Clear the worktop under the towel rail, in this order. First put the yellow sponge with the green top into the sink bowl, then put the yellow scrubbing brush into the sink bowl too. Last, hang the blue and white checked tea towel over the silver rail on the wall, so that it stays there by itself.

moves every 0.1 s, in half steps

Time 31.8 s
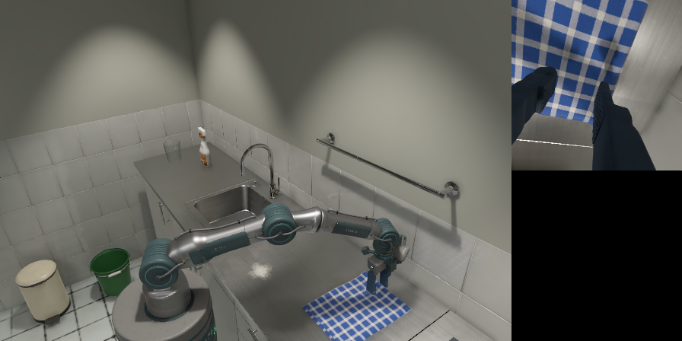C526 R605754503508600505586490550050e507667489

hold
hold
R498506501500500500516
R499524502
R500542506
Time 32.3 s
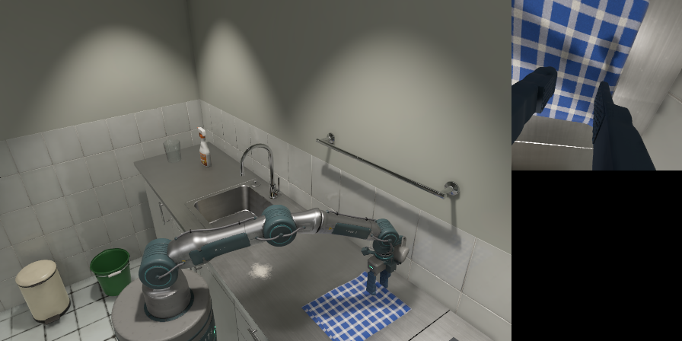C526 R605757503508600505586491550053e507669489

R500548506499500498500
R502544506
R499536504
R499526502
R498518501
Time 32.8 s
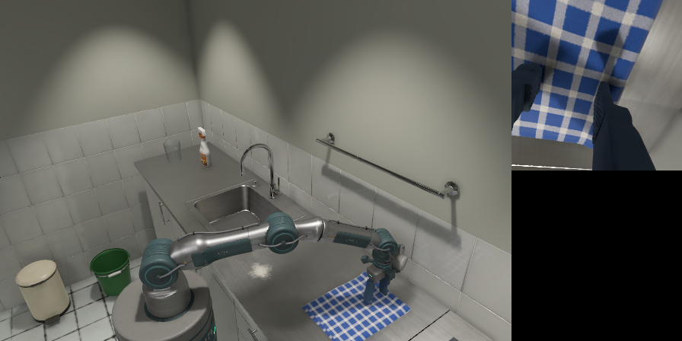C526 R606768505509600505586490550066e509677490

R498508501
hold
hold
hold
R496504499
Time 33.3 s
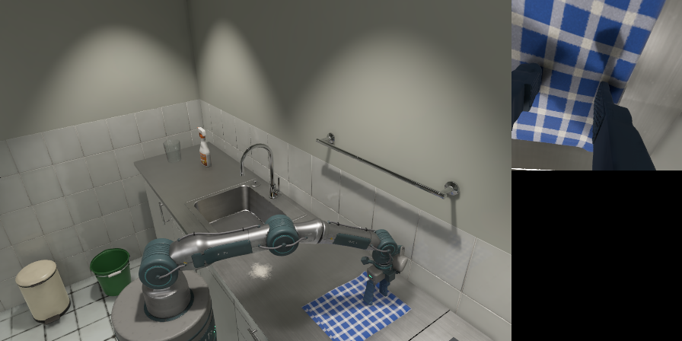C526 R606769505509600504586490550066e509679491

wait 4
R496506499
hold
hold
R496506499502500499460
R496506499501500498460
R496506499501500498460
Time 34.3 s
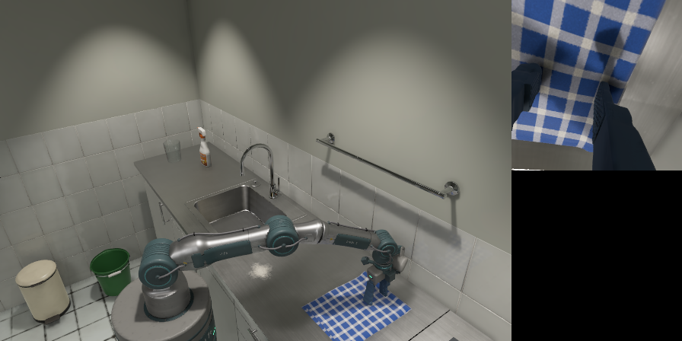C526 R606769505509600505586490550066e509679491

hold
R498506501502500499460
R498504499501500498473
hold
hold
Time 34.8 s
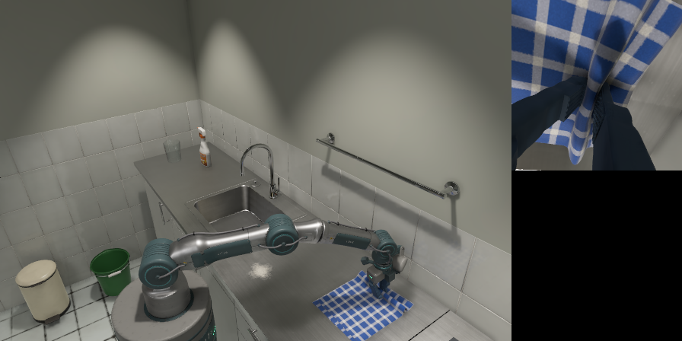C526 R607769505510599505586489550009e509678491

hold
hold
hold
hold
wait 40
R488482493
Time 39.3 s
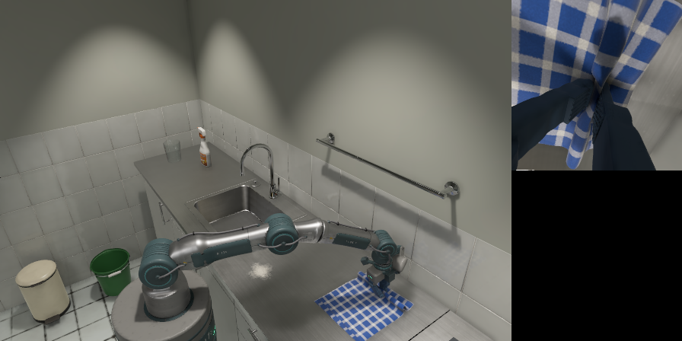C526 R606769505510599505586489550006e509678490

R478456488
R469424482
R462406478
R461400476
R464408480
